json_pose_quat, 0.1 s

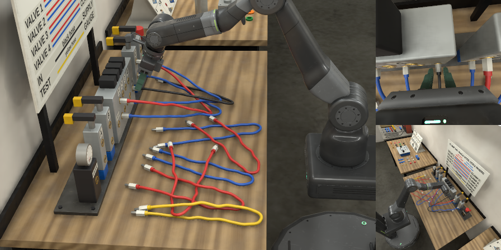R 729 -105 87, 41 1 -91, 1 -100 0, 25. Base. Camera 302 1563 1025, 13 -83 -54, -99 -13 -5
{"arm": {"position": [0.729, -0.105, 0.087], "rotation": [0.003, -0.977, -0.006, -0.211], "gripper": 0.025}, "base": [0.000, 0.000, 0.000]}

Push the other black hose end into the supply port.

{"arm": {"position": [0.718, -0.109, 0.110], "rotation": [0.002, -0.978, -0.004, -0.211]}}
